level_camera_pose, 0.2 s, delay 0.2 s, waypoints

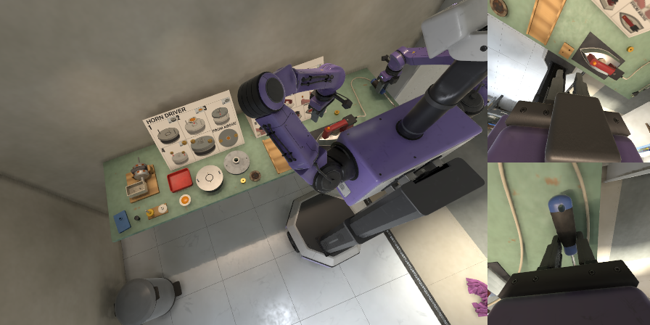R 662 1054 912, 0 100 0, 92 0 39, 30. L 228 806 577, 0 100 0, 73 0 68, 23. Base. Camera 1108, -8 90 43, 100 9 0
R665763478500600500592500539030 L557701394500600500573500568023 B500500500

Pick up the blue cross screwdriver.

R665760478499600500590501543000 L557701394500600500574500567051 B500500499
